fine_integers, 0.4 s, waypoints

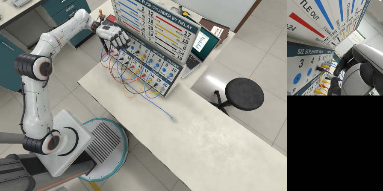R 731 74 214, -1 -57 -82, 35 -77 54, 0, tips 25 53 154, 26 80 156, 9 64 89, -14 61 79, -31 60 72. Base. Camera 385 -414 892, 24 26 -93, 65 -76 -5
73123,7438,21360,24967,4478,-1525,0,2504,5289,15441,2587,7977,15643,919,6425,8882,-1418,6138,7949,-3103,5983,7191,0,0,0

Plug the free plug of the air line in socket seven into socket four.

75253,7529,18593,24795,4620,-1754,3,2604,6667,14750,2845,6686,14949,966,6360,8916,-1442,6156,7922,-3038,5990,7183,11,13,0
